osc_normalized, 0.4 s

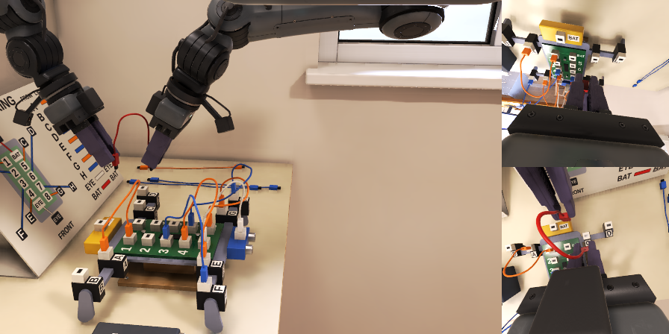R 317 277 181, 6 48 -87, 99 -13 0, 13. L 304 356 188, -7 -51 -86, 99 -13 0, 13. Base. Camera -502 81 504, 92 2 -38, 2 -100 0

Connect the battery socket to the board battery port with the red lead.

[0.000, 0.000, 0.000, 0.000, 0.000, 0.000, 1.00, 0.000, 0.000, 0.000, 0.000, 0.000, 0.000, 1.00, -0.296, 0.020, 0.065]
